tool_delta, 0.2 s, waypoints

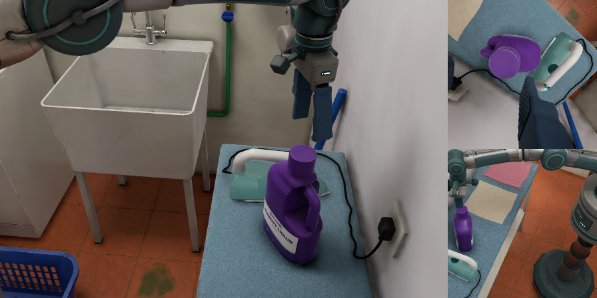R 158 447 635, 1 100 1, -27 0 96, 78. Camera 808, 0 65 76, 100 0 0

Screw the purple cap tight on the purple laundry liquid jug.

R500500496500500500500
